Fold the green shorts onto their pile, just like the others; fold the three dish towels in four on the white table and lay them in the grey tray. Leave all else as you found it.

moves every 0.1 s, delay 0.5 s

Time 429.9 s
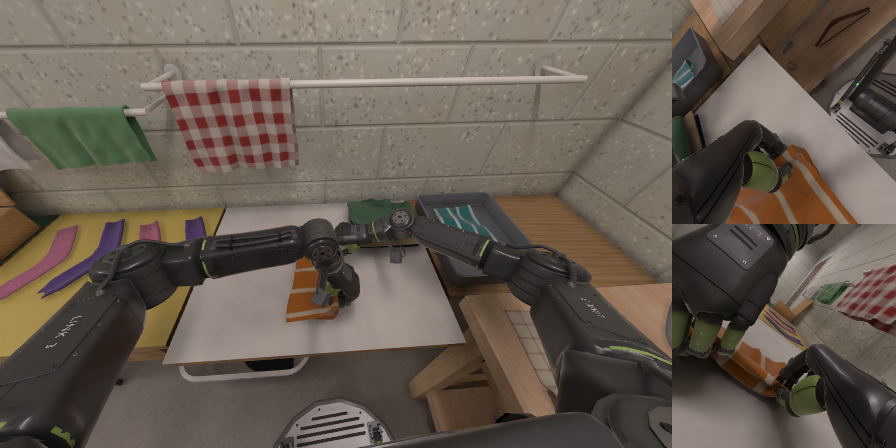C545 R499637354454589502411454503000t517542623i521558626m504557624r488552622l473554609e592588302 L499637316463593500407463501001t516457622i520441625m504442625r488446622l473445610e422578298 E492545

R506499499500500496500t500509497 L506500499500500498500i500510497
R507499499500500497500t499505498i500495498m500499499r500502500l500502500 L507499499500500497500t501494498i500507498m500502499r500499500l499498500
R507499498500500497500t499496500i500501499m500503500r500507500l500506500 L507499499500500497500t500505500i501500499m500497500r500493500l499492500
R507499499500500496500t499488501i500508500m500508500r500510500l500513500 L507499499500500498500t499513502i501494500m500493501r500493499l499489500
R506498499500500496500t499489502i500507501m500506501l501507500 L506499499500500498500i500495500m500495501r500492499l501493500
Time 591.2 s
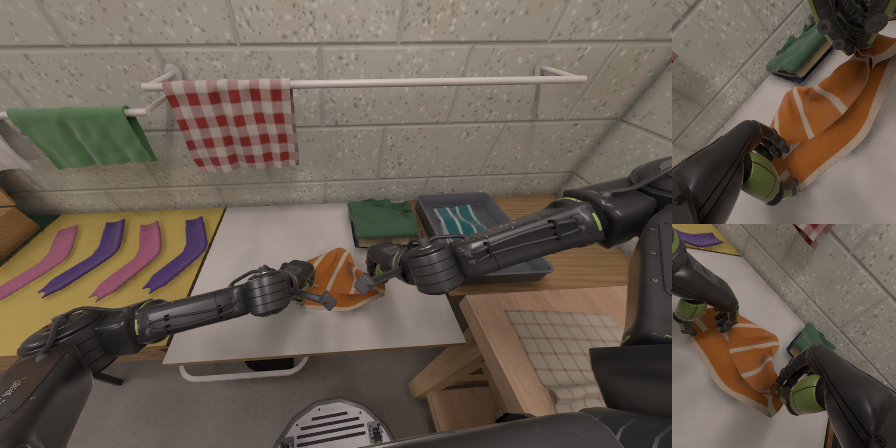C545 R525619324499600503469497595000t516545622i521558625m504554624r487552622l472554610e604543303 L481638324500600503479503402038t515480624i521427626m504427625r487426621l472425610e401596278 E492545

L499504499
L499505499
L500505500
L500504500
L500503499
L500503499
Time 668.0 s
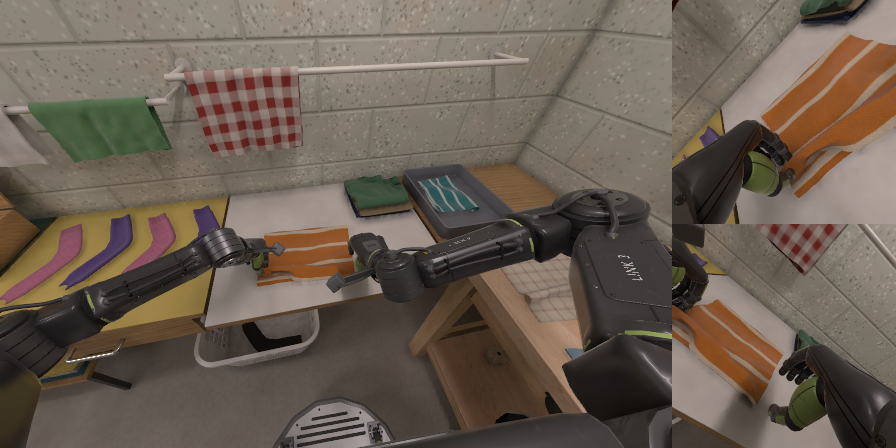C545 R515621337495597526478474594044t514517624i521576625m504577626r487577622l473579609e596560309 L448640343500600491502491400011t515466624i521440625m504440625r488442622l473440609e389585273 E492545

Lm500501500
hold
Lt500496499r500501500
hold
Lm500501500
Ll500501500
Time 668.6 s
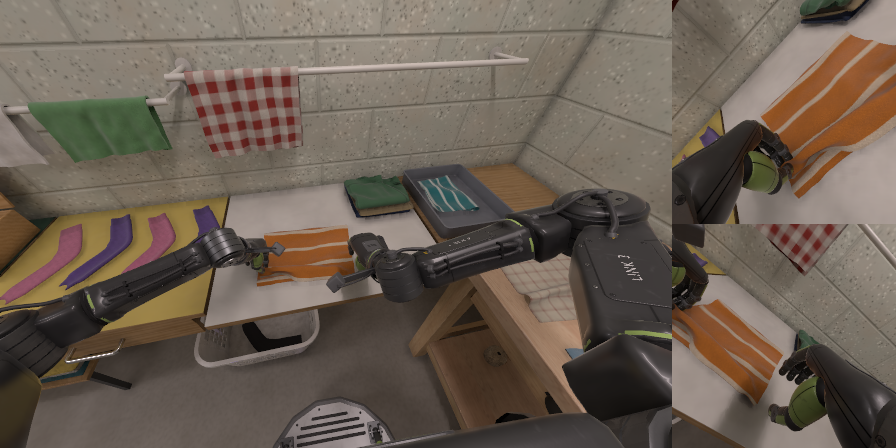C545 R515621337495597526478474594044t514517624i521576625m504577626r487577622l473579609e596560309 L448640343500600491502491400000t516458622i521444624m504443624r488446622l473444609e389585273 E492545

Lt501496499i499504500
hold
Lt501495499i500505499m500501500r500501500
Lt501494498i500505498m500502499l500501500
Li500505498r500502500
Lm500502500l500502500
Ll500501500
L500498499499500500500
L500494500495500500500t501494498i499506498
L501489501492500500500
L501487501490500500500
L501488500489500500500
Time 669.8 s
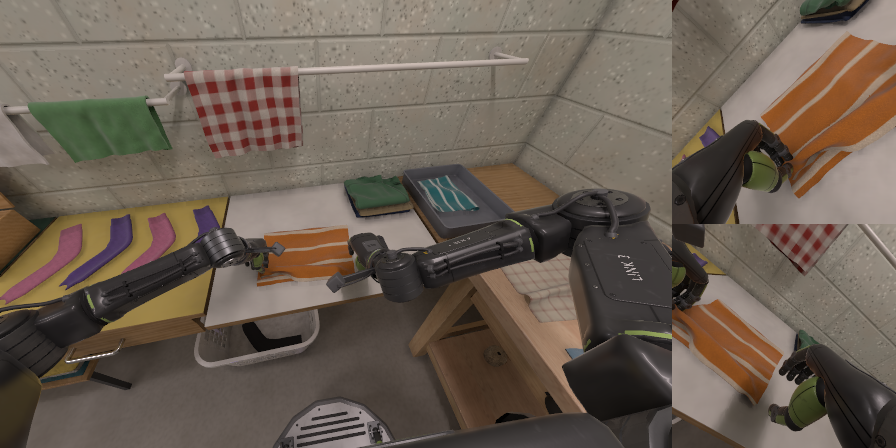C545 R515621337495597526478474594044t514517624i521576625m504577626r487577622l473579609e596560309 L448640343500600491502491400000t515458623i521444625m504445624r488449622l472447609e389585273 E492545

L501490500488500500500e508489514
L501491500488501500500
L501492500488500499500
L501494500488500499500
L501496500490500500500
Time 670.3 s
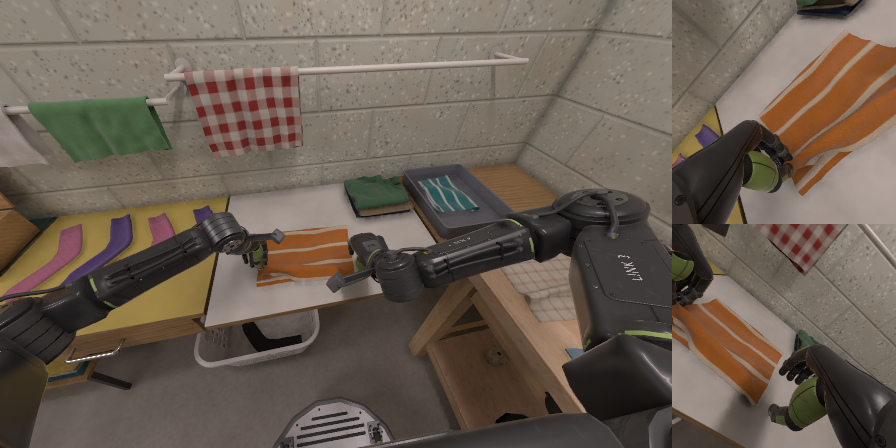C545 R515621337495597526478474594044t514517624i521576625m504577626r487577622l473579609e596560309 L448636343500598479502479402000t515458623i521444625m504446625r488449622l472447609e391583276 E492545

L500498499492500500500
L500498499
hold
hold
hold
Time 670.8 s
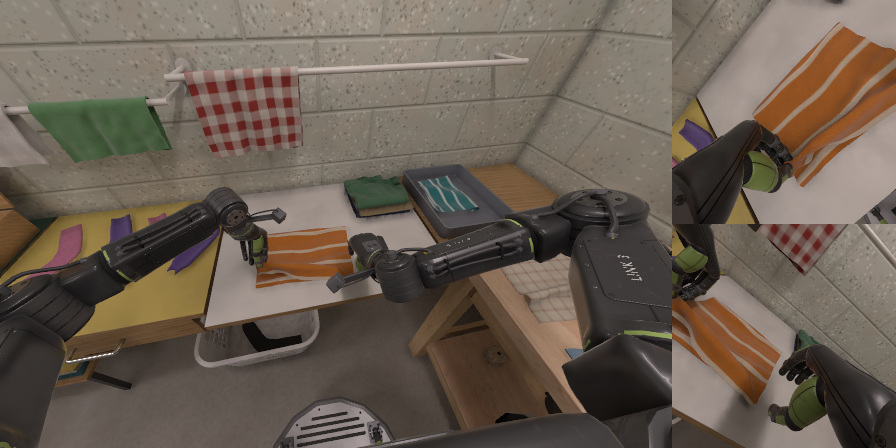C545 R515622337495597526478474594044t514517624i521576625m504577626r487577622l473579609e596560309 L449632343501591460501460409000t515458623i521444625m504446625r488449622l472447609e396579283 E492545

hold
L501504499
L501509498502500500500
L502511497503500501500
L501510497503500501500
L501509501507500500500
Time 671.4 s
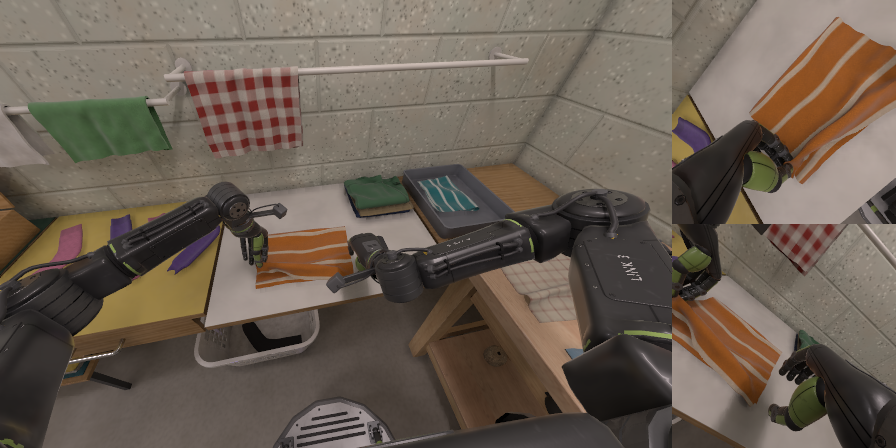C545 R515621337495597526478474594044t514517624i521576625m504577626r487577622l473579609e596560309 L449632343501588453501453412000t515458623i521444625m504446625r488449622l472447609e398578285 E492545

L500507505512500500500
L499507506514500500500
L500507506514500500500
L500505504515500500500
L500502501516500500500
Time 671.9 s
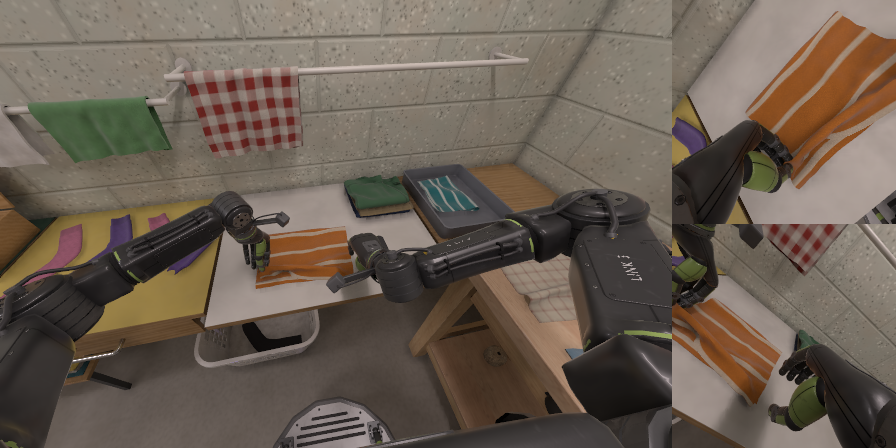C545 R515621337495597526478474594044t514517624i521576625m504577626r487577622l473579609e596560309 L449637343500590457501457410000t515458623i521444625m504446625r488449622l472447609e398581284 E492545

L500502500517500501500
L500502499516500501500i500506498e492506487
L500501497512500500500t501497499i500504499m500499500r500498500l500499500
L501501495507500499500t500505501i500498500m500495501r500492500l500494500
L501501495505500500500t500510502i500494500m500492501r500490500l500491500
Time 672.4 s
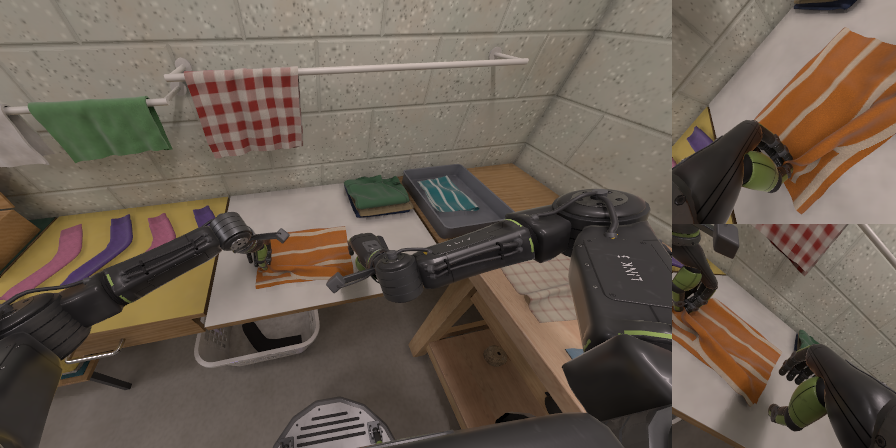C545 R515621337495597526478474594044t514517624i521576625m504577626r487577622l473579609e596560309 L449641347500598482501482402000t515458623i521444625m504446625r488449622l472447609e394584279 E492545

L501501495504500500500t500512502i500494500r500492500
L500500495504500500500t500512501i500492500m500492500r500491500l500490500
L500499494505500500500t500506500i500496500m500496500r500494500l500493500
L501499493505500500500t500507500i500494500m500494500r500493500l500492500
L502499492504500500500i500495500m500495500r500495500l500495500
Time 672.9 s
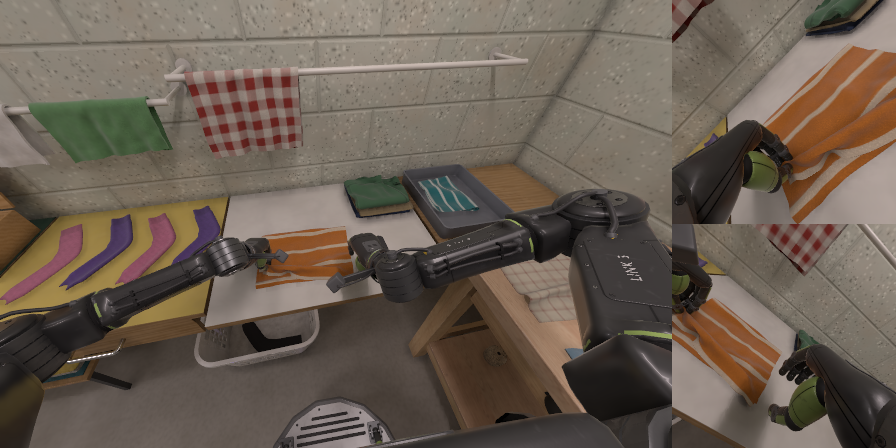C545 R515622337495596526478474594044t514517624i521576625m504577626r487577622l473579609e596560309 L450641347500600503501503400000t515458623i521443625m504444625r488446622l472445609e390587272 E492545

L501499492503500500500t500506500i500494500m500494500r500494500l500494500
L501498492503500500500i500496500m500496500
L500491495501501500500t500504500i500496500m500497500r500497500l500496500
L499483498499503500500t500503500i500497500m500497500r500497500l500497500
L499479500498504500500
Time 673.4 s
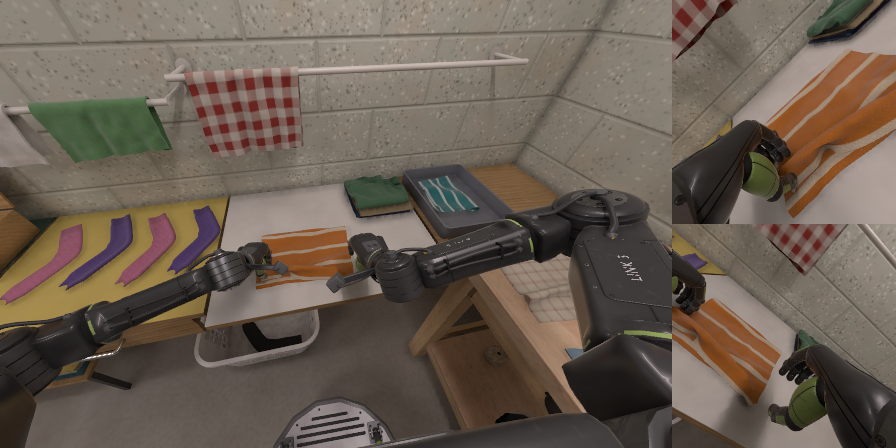C545 R515622337495597526478474594044t514517624i521576625m504577626r487577622l473579609e596560309 L450642344500599512501512401026t515474624i521433625m504433625r488432622l472430609e388589268 E492545

L499479500497504500500t500502500i500498500m500497500r500498500l500498500
L499479499497504501500e495484505
L499480499498504500500m500499500r500499500
L500487499499502500500
hold
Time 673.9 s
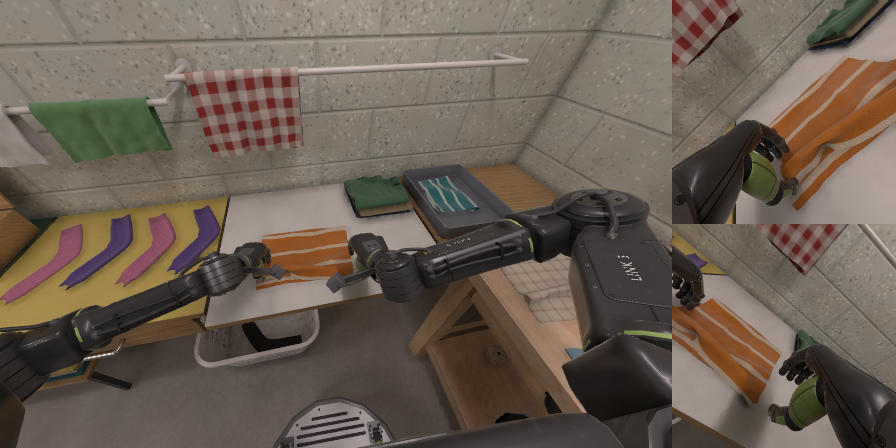C545 R515622337495597526478474594044t514517624i521576625m504577626r487577622l473579609e596560309 L450637342500599514499514401038t515480624i521426625m504427625r488426622l472424609e386588266 E492545

hold
hold
E506500
E524501
E552503
